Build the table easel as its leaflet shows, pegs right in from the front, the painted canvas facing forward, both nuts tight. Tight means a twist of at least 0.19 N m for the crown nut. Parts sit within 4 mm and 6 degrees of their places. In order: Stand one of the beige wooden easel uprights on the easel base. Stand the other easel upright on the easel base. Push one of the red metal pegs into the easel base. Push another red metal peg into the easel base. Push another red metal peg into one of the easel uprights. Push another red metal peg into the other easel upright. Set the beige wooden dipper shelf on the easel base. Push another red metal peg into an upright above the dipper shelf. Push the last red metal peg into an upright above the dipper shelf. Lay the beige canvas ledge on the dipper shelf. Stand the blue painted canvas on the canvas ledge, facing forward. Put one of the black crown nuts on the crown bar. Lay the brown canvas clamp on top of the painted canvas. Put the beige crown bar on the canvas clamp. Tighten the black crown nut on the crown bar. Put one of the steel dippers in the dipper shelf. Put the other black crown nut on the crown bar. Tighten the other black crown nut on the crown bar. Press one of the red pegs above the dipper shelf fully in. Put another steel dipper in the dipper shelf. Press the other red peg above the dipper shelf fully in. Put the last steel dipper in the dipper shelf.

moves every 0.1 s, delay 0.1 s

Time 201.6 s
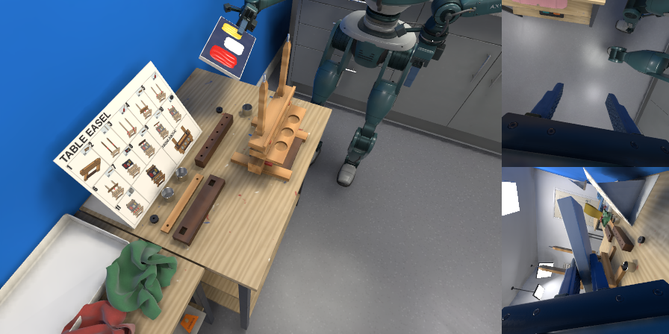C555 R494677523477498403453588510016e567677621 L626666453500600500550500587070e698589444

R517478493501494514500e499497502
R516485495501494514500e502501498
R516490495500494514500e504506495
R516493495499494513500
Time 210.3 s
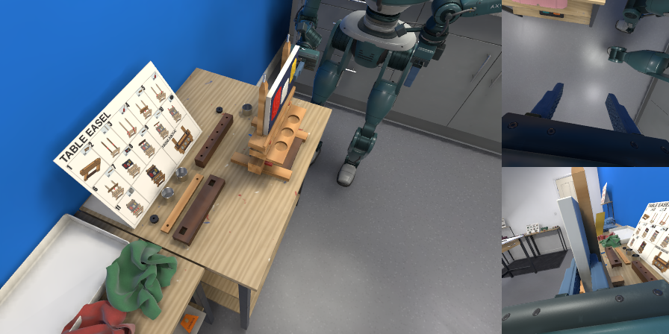C555 R535669457462499408408499538016e564697577 L626666453500600500550501587070e698589444

hold
hold
hold
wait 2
R500500500501500500514
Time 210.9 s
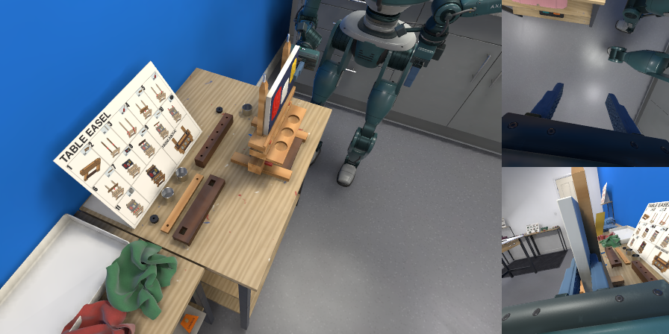C555 R535669457462499408408499538016e564697577 L626666453500600500550500587070e698590444

R500501500501500500511
hold
hold
hold
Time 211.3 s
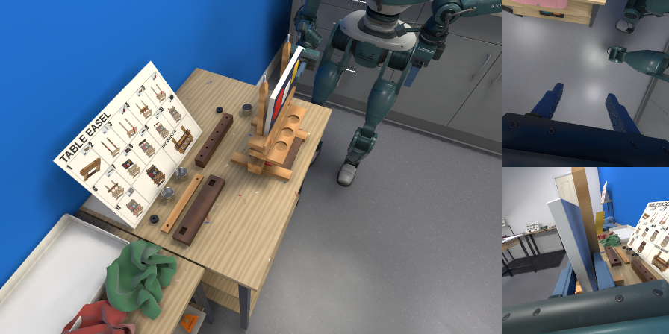C555 R535669457462500408408498538027e564697577 L626666453500600500550500587070e698590444

hold
R500500501
R500500502
R501500504
